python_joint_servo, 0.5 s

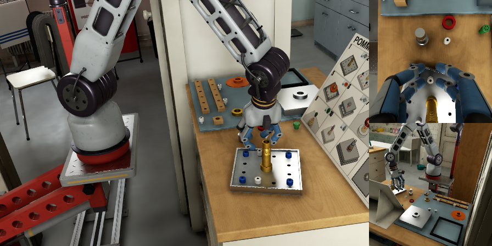R joints 24 29 116 25 47 -44, 730 -118 56, -1 34 -94, 100 1 0, 20, tips 18 -18 146, 18 18 146, -18 19 146, -18 -19 146. Torso joints 403. Base. Camera 519 -952 600, 2 87 -48, 99 -8 -11
arm.servo_j([0.426, 0.503, 2.017, 0.431, 0.824, -0.761])
arm.gripper.move(0.020)
arm.move_thumb(0.018, -0.018, 0.146)
arm.move_index(0.018, 0.018, 0.146)
arm.move_middle(-0.018, 0.019, 0.146)
arm.move_ring(-0.018, -0.019, 0.146)
torso.move(0.403)
base.move(0.000, 0.000, 0.000)

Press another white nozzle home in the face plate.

arm.servo_j([0.424, 0.501, 2.019, 0.432, 0.823, -0.760])
arm.gripper.move(0.007)
arm.move_thumb(0.018, -0.011, 0.146)
arm.move_index(0.018, 0.010, 0.147)
arm.move_middle(-0.018, 0.012, 0.146)
arm.move_ring(-0.018, -0.012, 0.146)
